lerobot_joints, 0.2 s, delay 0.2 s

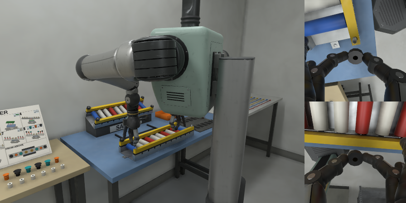R joints 90 101 -120 130 -66 -19 -144, 253 -445 115, 0 1 -100, -18 -98 -1, 20, tips 0 -20 144, 23 78 145, 0 18 146, -23 78 145. L joints 85 -14 -110 85 -71 -4 153, 378 -144 112, 0 0 -100, -80 59 0, 21, tips 0 21 144, 23 -81 144, 0 -18 146, -23 -78 145. Torso joints 893. Base. Camera -172 729 579, 44 -87 -23, -89 -45 0
{"right_j1.pos": 90.0, "right_j2.pos": 100.5, "right_j3.pos": -120.3, "right_j4.pos": 130.0, "right_j5.pos": -65.7, "right_j6.pos": -18.9, "right_j7.pos": -144.1, "right_grip.pos": 16, "right_thumb_x.pos": 0.0, "right_thumb_y.pos": -20.1, "right_thumb_z.pos": 144.4, "right_index_x.pos": 23.0, "right_index_y.pos": 78.1, "right_index_z.pos": 145.2, "right_middle_x.pos": 0.0, "right_middle_y.pos": 17.9, "right_middle_z.pos": 146.4, "right_ring_x.pos": -23.0, "right_ring_y.pos": 78.0, "right_ring_z.pos": 145.3, "left_j1.pos": 84.5, "left_j2.pos": -13.6, "left_j3.pos": -109.6, "left_j4.pos": 85.3, "left_j5.pos": -71.3, "left_j6.pos": -3.9, "left_j7.pos": 152.7, "left_grip.pos": 17, "left_thumb_x.pos": 0.0, "left_thumb_y.pos": 20.5, "left_thumb_z.pos": 144.3, "left_index_x.pos": 23.0, "left_index_y.pos": -81.0, "left_index_z.pos": 144.2, "left_middle_x.pos": 0.0, "left_middle_y.pos": -18.2, "left_middle_z.pos": 146.1, "left_ring_x.pos": -23.0, "left_ring_y.pos": -77.6, "left_ring_z.pos": 144.9, "t1.pos": 892.9, "forward.pos": 0.0, "left.pos": 0.0, "turn_left.pos": 0.0}

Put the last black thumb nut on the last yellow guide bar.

{"right_j1.pos": 90.3, "right_j2.pos": 112.8, "right_j3.pos": -117.2, "right_j4.pos": 118.8, "right_j5.pos": -65.7, "right_j6.pos": -13.3, "right_j7.pos": -152.2, "right_grip.pos": 5, "right_thumb_x.pos": 0.0, "right_thumb_y.pos": -7.5, "right_thumb_z.pos": 139.7, "right_index_x.pos": 23.0, "right_index_y.pos": 78.4, "right_index_z.pos": 145.1, "right_middle_x.pos": 0.0, "right_middle_y.pos": -2.0, "right_middle_z.pos": 138.4, "right_ring_x.pos": -23.0, "right_ring_y.pos": 77.6, "right_ring_z.pos": 145.4, "left_j1.pos": 84.4, "left_j2.pos": -14.9, "left_j3.pos": -109.7, "left_j4.pos": 83.3, "left_j5.pos": -71.3, "left_j6.pos": -3.2, "left_j7.pos": 151.4, "left_grip.pos": 5, "left_thumb_x.pos": 0.0, "left_thumb_y.pos": 8.2, "left_thumb_z.pos": 139.8, "left_index_x.pos": 23.0, "left_index_y.pos": -80.7, "left_index_z.pos": 144.3, "left_middle_x.pos": 0.0, "left_middle_y.pos": 0.7, "left_middle_z.pos": 139.0, "left_ring_x.pos": -23.0, "left_ring_y.pos": -77.7, "left_ring_z.pos": 144.9, "t1.pos": 893.0, "forward.pos": 0.0, "left.pos": 0.1, "turn_left.pos": 0.0}
